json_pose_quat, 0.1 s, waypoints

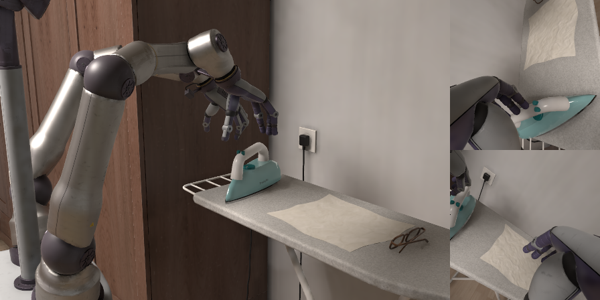R 499 -143 1158, 0 0 -100, 100 9 0, 106, tips 16 -12 136, 28 115 137, 5 116 138, -18 116 134. L 594 162 1090, 9 42 -90, -80 58 18, 81, tips 17 -3 137, 27 -100 138, 5 -101 138, -16 -99 134. Camera -211 -1342 1488, 46 85 -26, 88 -48 -1
{"right": {"position": [0.499, -0.143, 1.158], "rotation": [0.001, 0.674, 0.739, 0.000], "gripper": 0.106, "thumb": [0.016, -0.012, 0.136], "index": [0.028, 0.115, 0.137], "middle": [0.005, 0.116, 0.138], "ring": [-0.018, 0.116, 0.134]}, "left": {"position": [0.594, 0.162, 1.090], "rotation": [0.137, -0.427, 0.877, 0.171], "gripper": 0.081, "thumb": [0.017, -0.003, 0.137], "index": [0.027, -0.100, 0.138], "middle": [0.005, -0.101, 0.138], "ring": [-0.016, -0.099, 0.134]}}

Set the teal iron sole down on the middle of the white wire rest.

{"right": {"position": [0.499, -0.144, 1.158], "rotation": [0.000, 0.674, 0.739, 0.000]}, "left": {"position": [0.624, 0.140, 1.084], "rotation": [0.170, -0.335, 0.903, 0.208], "gripper": 0.071, "thumb": [0.017, -0.009, 0.137], "index": [0.027, -0.094, 0.138], "middle": [0.005, -0.096, 0.138], "ring": [-0.016, -0.094, 0.134]}}
